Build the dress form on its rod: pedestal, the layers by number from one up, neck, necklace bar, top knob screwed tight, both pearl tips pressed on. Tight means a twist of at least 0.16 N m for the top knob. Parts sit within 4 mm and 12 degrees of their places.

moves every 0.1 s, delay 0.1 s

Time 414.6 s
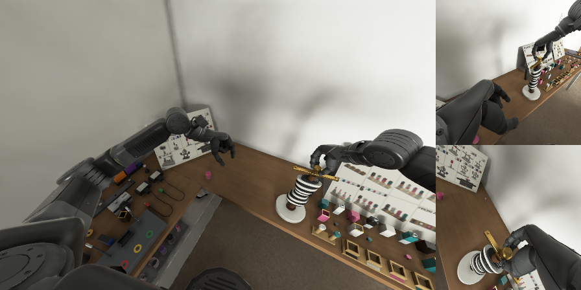C541 R593602335498600498512502599017t514529624i524562625m506559625r490540558l479540553e634557244 L509595342538584461427501431023t515479625i515427626m506457574r490460566l479461560e408585312 E515542

R497497500500556499500e484498540
R497496501500557499500r500501499l500501499
R498496501500557499500
R498497501500556499500t505518494r500501499l500501499e471496547
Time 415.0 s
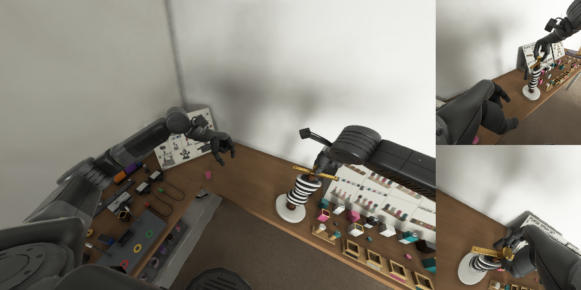C541 R593602335497600500578502563016t513529624i524562625m506559625r490541557l478542552e627558260 L509595342538584461427501431023t515479625i515427626m506457574r490460566l479461560e408585312 E515542

R498496500499540499500
R499496500499519498500t506518494r499501499e488492517
Re496495506
hold
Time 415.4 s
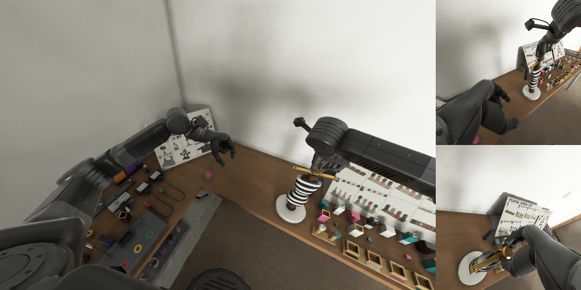C541 R593602335499600501595501532016t514530624i524562625m506559625r490542556l478542551e622556268 L509596342538584461427501431023t515479625i515427626m506457574r490460566l479461560e409585312 E515541

R499496499500500500500
hold
R499496500
hold
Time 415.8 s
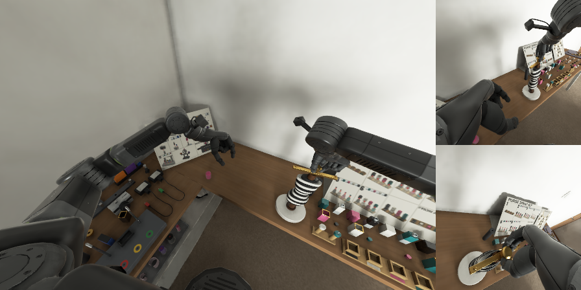C541 R593602335498600501595501531016t514530624i524562625m506559625r490542556l478542551e622555268 L509595342538584461427501431023t515479625i515427626m506457574r490460566l479461560e408585312 E515542

Rt504516495m499494497
Rt502507499i499495499m500497499
R499496499500499500500t500499500i500501500m501500500e500494500
R499497500500498500500m500501500e501490500
R500497500500497500500t500499500i500502500m500502500e501491498
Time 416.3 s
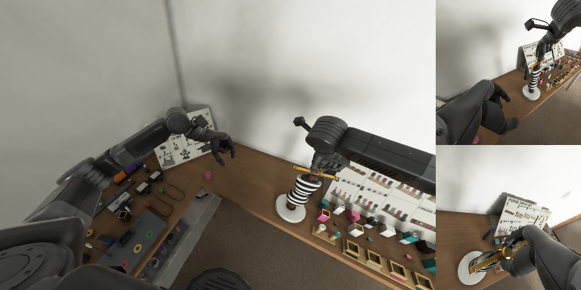C541 R593601335498600501594501533020t514527624i525564626m506561626r490542556l478542551e622553268 L509595342538584461428502431023t515479625i515427626m506457574r490460566l479461560e408584312 E515541

R500498499500484500500t500499499m500502499e508495489
R499497500500464500500t501497500i500504500m500503499
R500500498500450500500t501495500i500506500m500508498r500500503l501498503
R500499498500446500500t501494500i499505500m500509499r500499504l500499503
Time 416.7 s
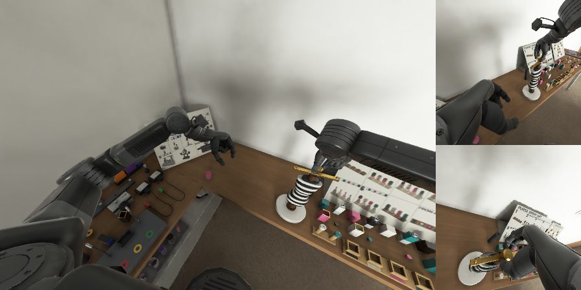C541 R593601335498600500574501567029t514524624i525568626m506566625r490542557l478542552e628552259 L509595342538584461427501431023t515479625i515427626m506457574r490460566l479461560e409585312 E515541

R500499497500445500500t501498501r500500505l501498505
R500500498500446500500t500501500m500501500r500500504l500499503
R500500499500448501500r500500503l500500503
R500499500500451501500r500500502l500500502
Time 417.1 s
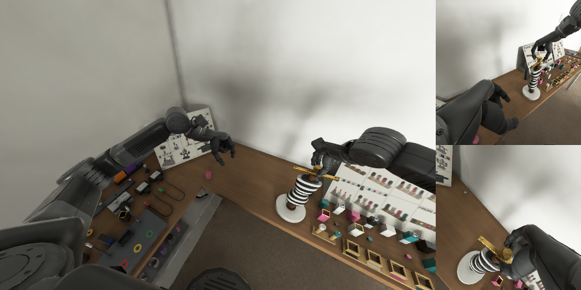C541 R593601335500600498509502600034t515522624i524570626m506572625r490542562l478540557e634553245 L509595342538584461427502431023t515479625i515427626m506457574r490460566l479461560e409585313 E515542

R500499499501454501500t500501500r500500502
R500499499501454501500
R499500499500454501500l501500501
R499499499500453501500r500499501e494505518
